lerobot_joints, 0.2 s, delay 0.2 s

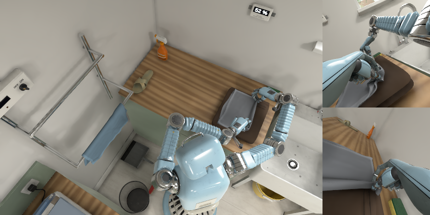R joints 13 64 38 72 83 -87 -42, 456 -569 983, -4 5 -100, 95 31 -3, 2, tips 14 74 127, 24 92 127, 3 92 126, -10 65 58, -22 63 51. L joints 102 -3 -83 101 25 -59 99, 285 -400 985, -6 -29 -96, -57 80 -20, 1, tips 18 -82 125, 24 -102 127, 7 -97 127, -9 -65 58, -22 -63 51. Torso joints 368. Camera -141 201 2327, 47 -9 -88, -25 -97 -4
{"right_j1.pos": 12.5, "right_j2.pos": 64.5, "right_j3.pos": 38.1, "right_j4.pos": 71.6, "right_j5.pos": 83.3, "right_j6.pos": -87.4, "right_j7.pos": -41.9, "right_grip.pos": 2, "right_thumb_x.pos": 14.4, "right_thumb_y.pos": 73.7, "right_thumb_z.pos": 127.5, "right_index_x.pos": 24.1, "right_index_y.pos": 92.2, "right_index_z.pos": 126.5, "right_middle_x.pos": 3.4, "right_middle_y.pos": 92.4, "right_middle_z.pos": 126.1, "right_ring_x.pos": -9.5, "right_ring_y.pos": 64.9, "right_ring_z.pos": 57.8, "right_little_x.pos": -22.1, "right_little_y.pos": 62.6, "right_little_z.pos": 50.7, "left_j1.pos": 101.8, "left_j2.pos": -2.6, "left_j3.pos": -83.1, "left_j4.pos": 101.1, "left_j5.pos": 24.9, "left_j6.pos": -58.6, "left_j7.pos": 98.7, "left_grip.pos": 1, "left_thumb_x.pos": 18.1, "left_thumb_y.pos": -82.4, "left_thumb_z.pos": 124.9, "left_index_x.pos": 24.4, "left_index_y.pos": -101.9, "left_index_z.pos": 127.2, "left_middle_x.pos": 6.6, "left_middle_y.pos": -97.2, "left_middle_z.pos": 126.9, "left_ring_x.pos": -9.5, "left_ring_y.pos": -64.8, "left_ring_z.pos": 57.7, "left_little_x.pos": -21.8, "left_little_y.pos": -62.6, "left_little_z.pos": 51.0, "t1.pos": 368.1}

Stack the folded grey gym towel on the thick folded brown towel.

{"right_j1.pos": 11.9, "right_j2.pos": 64.6, "right_j3.pos": 38.3, "right_j4.pos": 71.0, "right_j5.pos": 82.9, "right_j6.pos": -87.2, "right_j7.pos": -42.5, "right_grip.pos": 0, "right_thumb_x.pos": 17.9, "right_thumb_y.pos": 99.7, "right_thumb_z.pos": 116.0, "right_index_x.pos": 21.7, "right_index_y.pos": 80.3, "right_index_z.pos": 122.2, "right_middle_x.pos": 5.8, "right_middle_y.pos": 79.5, "right_middle_z.pos": 121.1, "right_ring_x.pos": -10.0, "right_ring_y.pos": 65.0, "right_ring_z.pos": 57.9, "right_little_x.pos": -21.5, "right_little_y.pos": 62.5, "right_little_z.pos": 50.5, "left_j1.pos": 102.7, "left_j2.pos": -3.1, "left_j3.pos": -84.4, "left_j4.pos": 100.5, "left_j5.pos": 25.1, "left_j6.pos": -56.0, "left_j7.pos": 100.2, "left_grip.pos": 0, "left_thumb_x.pos": 18.0, "left_thumb_y.pos": -97.7, "left_thumb_z.pos": 117.2, "left_index_x.pos": 23.0, "left_index_y.pos": -89.1, "left_index_z.pos": 123.5, "left_middle_x.pos": 5.8, "left_middle_y.pos": -85.3, "left_middle_z.pos": 122.3, "left_ring_x.pos": -9.7, "left_ring_y.pos": -65.1, "left_ring_z.pos": 57.7, "left_little_x.pos": -21.2, "left_little_y.pos": -62.1, "left_little_z.pos": 50.5, "t1.pos": 367.7}
